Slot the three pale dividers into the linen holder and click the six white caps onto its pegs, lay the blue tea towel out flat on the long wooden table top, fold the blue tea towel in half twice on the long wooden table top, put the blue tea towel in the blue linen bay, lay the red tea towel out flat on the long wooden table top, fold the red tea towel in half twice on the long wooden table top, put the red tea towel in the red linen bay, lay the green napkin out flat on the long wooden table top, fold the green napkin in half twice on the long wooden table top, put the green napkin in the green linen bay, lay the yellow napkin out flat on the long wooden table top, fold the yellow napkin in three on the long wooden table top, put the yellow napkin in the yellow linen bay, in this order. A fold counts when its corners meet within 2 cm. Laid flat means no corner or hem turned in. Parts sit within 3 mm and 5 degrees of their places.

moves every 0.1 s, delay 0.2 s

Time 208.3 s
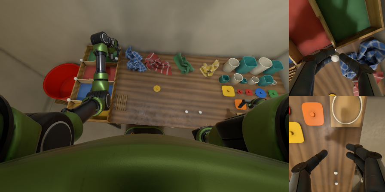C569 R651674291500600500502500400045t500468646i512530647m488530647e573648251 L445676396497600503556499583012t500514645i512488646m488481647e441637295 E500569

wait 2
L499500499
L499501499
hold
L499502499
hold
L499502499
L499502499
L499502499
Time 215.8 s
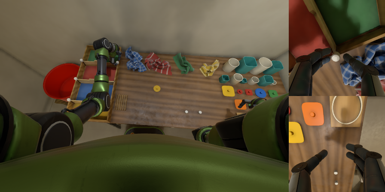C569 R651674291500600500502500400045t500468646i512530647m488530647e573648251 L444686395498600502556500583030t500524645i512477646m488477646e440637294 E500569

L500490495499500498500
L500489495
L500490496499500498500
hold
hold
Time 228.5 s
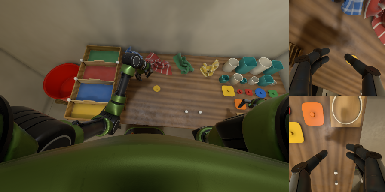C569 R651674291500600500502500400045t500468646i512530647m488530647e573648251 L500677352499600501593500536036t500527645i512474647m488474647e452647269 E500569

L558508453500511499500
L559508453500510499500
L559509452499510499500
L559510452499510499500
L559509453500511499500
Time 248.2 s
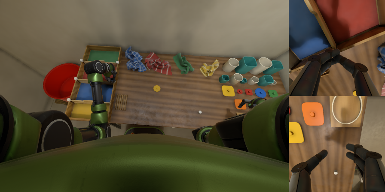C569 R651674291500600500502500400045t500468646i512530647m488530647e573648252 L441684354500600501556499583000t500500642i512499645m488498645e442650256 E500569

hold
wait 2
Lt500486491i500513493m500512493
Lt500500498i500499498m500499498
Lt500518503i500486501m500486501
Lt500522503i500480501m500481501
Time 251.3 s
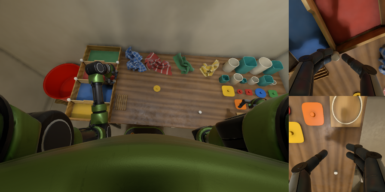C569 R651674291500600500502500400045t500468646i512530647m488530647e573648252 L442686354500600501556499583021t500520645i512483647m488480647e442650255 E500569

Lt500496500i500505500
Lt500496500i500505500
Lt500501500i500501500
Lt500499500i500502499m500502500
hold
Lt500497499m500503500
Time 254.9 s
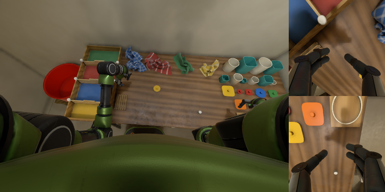C569 R651674291500600500502500400045t500468646i512530647m488530647e573648252 L466677345499600501575500566035t500527645i512474646m488474646e444650252 E500569

L569500473500521499500
L569500473500520499500
L569501473500520499500
L570502473500518499500
L571504473500516499500
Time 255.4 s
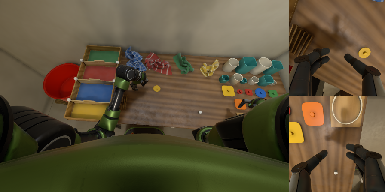C569 R651674291500600500502500400045t500468646i512530647m488530647e573648252 L493678335500600501590500543035t500527645i512474646m488474646e445650251 E500569

L572506473500513499500
L572507474500510499500
L572509473499509499500
L571509473500508499500
L570509473500509499500
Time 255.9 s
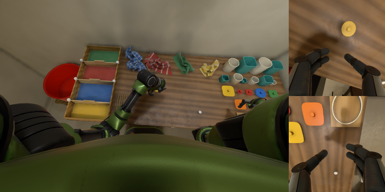C569 R651674291500600500502500400045t500468646i512530647m488530647e573648252 L521680325499600501597500525036t500527645i512474646m488474646e451650256 E500569

L569508474500509499500
L569506474500509499500
L569506474500508499500
L569506474500508499500
L569507473500508499500
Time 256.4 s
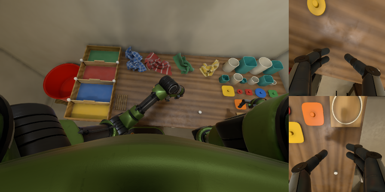C569 R651674291500600500502500400045t500468646i512530647m488530647e573648252 L548683315499600501599500513036t500527645i512474646m488474646e462647261 E500569

L568508474500509499500
L568509475500509499500
L568508476500508499500
L567508476500508499500
L561513477500507499500
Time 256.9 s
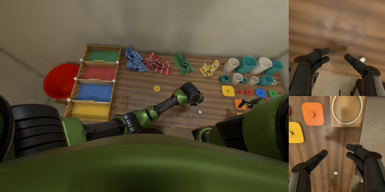C569 R650674291500600500502500400045t500468646i512530647m488530647e573648252 L575687306499600500600501502036t500527645i512474646m488474646e479641265 E500569

L553520479500506499500
L538527483500504499500
L525530488
L512528494
L505523498
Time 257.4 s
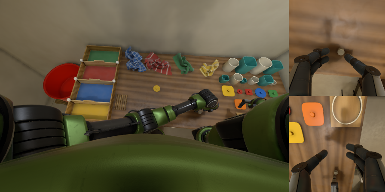C569 R650674291500600500502500400045t500468646i512530647m488530647e572648252 L596694298499600500600501494036t500527645i512474646m488474646e497630268 E500569

L501516499
L500510499
L499506499
hold
hold
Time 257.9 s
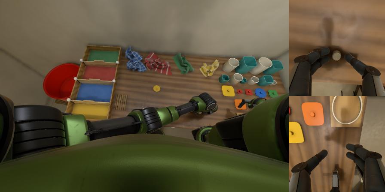C569 R650674291500600500502500400045t500468646i512530647m488530647e572648251 L599702297500600500600500493036t500527645i512474646m488474646e502626268 E500569

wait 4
Lm500499500
hold
Lt500500501m500499501
hold
hold
L498500499
hold
Lt500494500i500504500m500505500
Lm500506500
Lt500494499i500504500
Lt500494499i500504500m500506499
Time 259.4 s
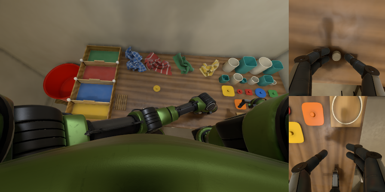C569 R650674291500600500502500400045t500468646i512530647m488530647e572648252 L599702297500600500600500493034t500526646i512475646m488475647e502626268 E500569

Lt500494500i500504501m500506500
Li500504500
Lt500496500i500505500m500505500
Lt500495500i500506500m500502500
Lt500499500m500501500
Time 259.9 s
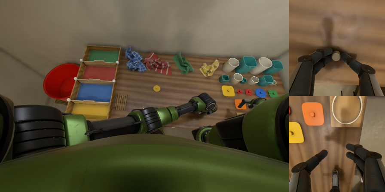C569 R650674291500600500502500400045t500468646i512530647m488530647e572648252 L599702297500600500600500493018t500518646i512481647m488483647e502626268 E500569

L498498499i500505500
L497493499t500497499i500501499m500503499
L496484499t500493497i500503498m500505498
L494473499t500489496i500505498m500508497
L489466499i500506498
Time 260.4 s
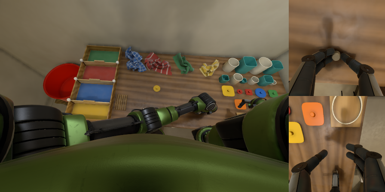C569 R650674291500600500502500400045t500468646i512530647m488530647e572648252 L598702297500600500600500493015t500517646i512486647m488484647e501626268 E500569

L482463500m500508497
L469467502i500507498
L455474505500499500500
L441482508
L432488509500498501500
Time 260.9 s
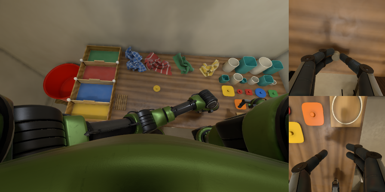C569 R650674291500600500502500400045t500468646i512530647m488530647e572648252 L594690297501600500600499493012t500514645i512486646m488484647e495632267 E500569

L426491510500498501500
L424492510500497501500
L423492511
L423492512500498501500
L423492512500498501500
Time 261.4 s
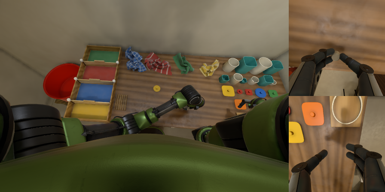C569 R650674291500600500502500400045t500468646i512530647m488530647e573648252 L569685301501600501600499496012t500514645i512486647m488484647e475643263 E500569

L423493511500498501500
L423494511500497501500
L423494510
L424494510500498501500
L424494510500498500500
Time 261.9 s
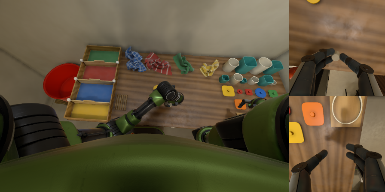C569 R651674291500600500502500400045t500468646i512530647m488530647e573648252 L540682306501600501600499499012t500514645i512486647m488484647e455649255 E500569

L425493511500498500500
L424493511500497500500
L424493512
L424493512500498501500
L424492510500497501500
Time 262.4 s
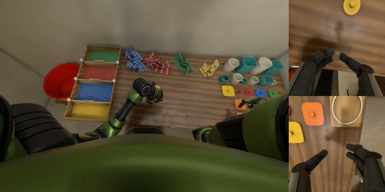C569 R651674291500600500502500400045t500468646i512530647m488530647e573648252 L511679310501600501600499502012t500514645i512486647m488484647e442650245 E500569

L424493506500495501500
L424494502500493501500
L424497498500490501500
L424498496500487501500
L423498494500485501500
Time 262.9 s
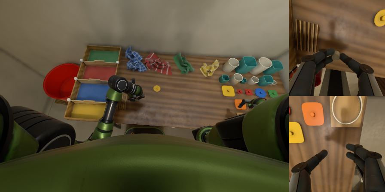C569 R651674291500600500502500400045t500468646i512530647m488530647e573648252 L482677314501600500600499507012t500514645i512486647m488484647e439650235 E500569

L424498493500484501500
L425499492500484501500
L434500492500486501500
L447500493500489501500
L463500495500492501500
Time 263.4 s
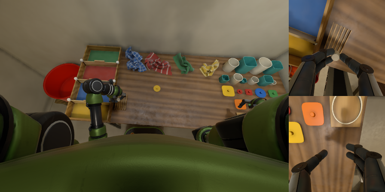C569 R651674291500600500502500400045t500468646i512530647m488530647e573648252 L454676312501600501597499525012t500514645i512486647m488484647e446648226 E500569

L478500498
hold
hold
hold
L499500499
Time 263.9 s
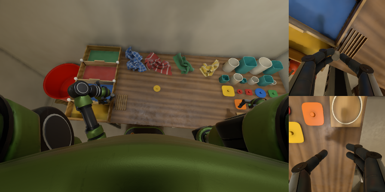C569 R651674291500600500502500400045t500468646i512530647m488530647e573648252 L439676310501600501593499536012t500514645i512486647m488484647e450648227 E500569

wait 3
L499501499
hold
L498502499t500493498i500507497m500509497
L499502500
L499502500500500501500
L499502500
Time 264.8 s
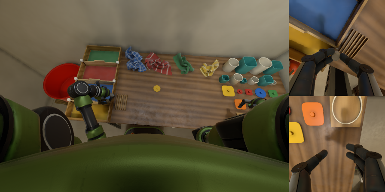C569 R651674291500600500502500400045t500468646i512530647m488530647e573648252 L439676310500600501593499536012t500514645i512486647m488484647e450648227 E500569

L499503500
hold
L499503500
hold
L499502500
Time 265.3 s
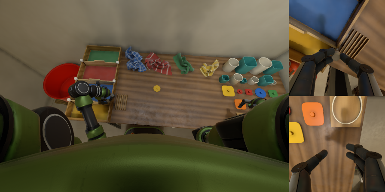C569 R651674291500600500502500400045t500468646i512530647m488530647e573648252 L439677310499600501593500536012t500515646i512487646m488485647e450648227 E500569

L499502500
L500502500t500491497i500505498m500507497
L500502499
L500503499
hold
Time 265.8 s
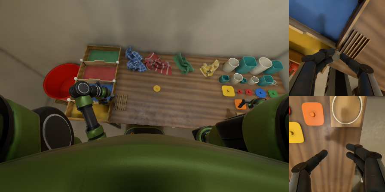C569 R651674291500600500502500400045t500468646i512530647m488530647e573648252 L439678311499600501593500536012t500515646i512487646m488485647e450648227 E500569

L499503500
L499502500
L499502500
L499502500500500501500
L499503499
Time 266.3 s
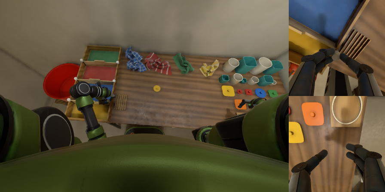C569 R651674291500600500502500400045t500468646i512530647m488530647e573648252 L439679311499600501593500536012t500515646i512487646m488484646e450648227 E500569

L500503499
hold
L500502500
L499502500
L499502500
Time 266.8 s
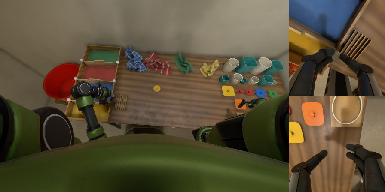C569 R651674291500600500502500400045t500468646i512530647m488530647e573648252 L439680311499600500593501536012t500515646i512487646m488484646e450648226 E500569

L499502500
L500502500
L500502499
L500502499
L500503499
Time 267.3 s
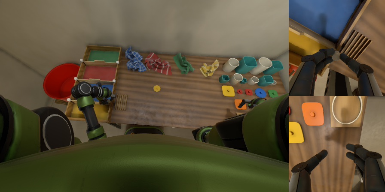C569 R651674291500600500502500400045t500468646i512530647m488530647e573648252 L439681311499600500593501536012t500515646i512487646m488484646e450648226 E500569

hold
L499503500
L499502500500500501500
L499503500
L499502500
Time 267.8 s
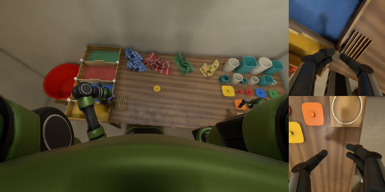C569 R651674291500600500502500400045t500468646i512530647m488530647e573648252 L439682311499600500593501536012t500515646i512487646m488484646e450648226 E500569

L499503500
hold
L499503500
hold
L500503500
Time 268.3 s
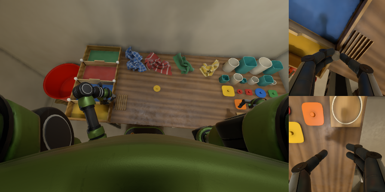C569 R651674291500600500502500400045t500468646i512530647m488530647e573648252 L439683312498600500593502536012t500515646i512487646m488484646e450648226 E500569

L500503499
L500503499
L500503499
L500504500
L500505500
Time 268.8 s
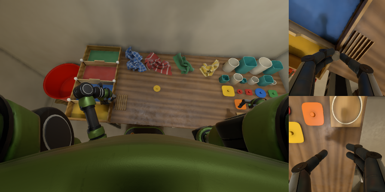C569 R651674291500600500502500400045t500468646i512530647m488530647e573648252 L439684312498600500593502536012t500515646i512487646m488484646e450648225 E500569

L499505500
L499504499
L499504499
hold
hold
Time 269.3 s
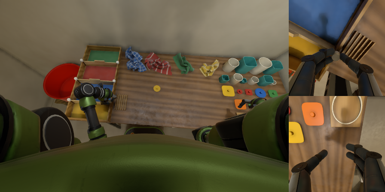C569 R651674291500600500502500400045t500468646i512530647m488530647e573648252 L439686312498600500593502536012t500515646i512487646m488485646e450648225 E500569

L499503499499500500500
hold
hold
hold
Lt500496498i500503499m500504499
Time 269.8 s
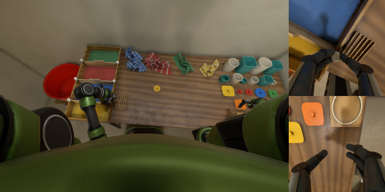C569 R651674291500600500502500400045t500468646i512530647m488530647e573648252 L439686312497600500593502536012t500514645i512487646m488485646e450648226 E500569

Lt500501500i500501500m500501500
Lt500502500i500499500m500499500
Lt500503500i500497500m500497500
Lt500503500i500496500m500496500
Lt500508500i500492500m500492500
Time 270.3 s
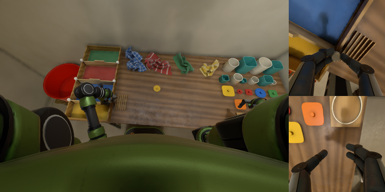C569 R651674291500600500502500400045t500468646i512530647m488530647e573648252 L439686312497600500593503536015t500516645i512486646m488484646e450648226 E500569

hold
Lt500505500m500497500
hold
hold
hold
Lm500500501
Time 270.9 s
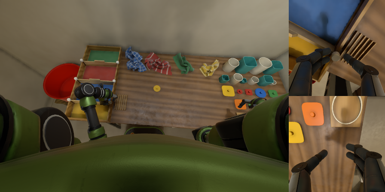C569 R651674291500600500502500400045t500468646i512530647m488530647e573648252 L439686312497600499593503536031t500524645i512477646m488476647e450648226 E500569

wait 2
L499498498
L499496498501500499500
L498493497
L497491497501500498500
L497490497
L498492498500500498500
L498495498
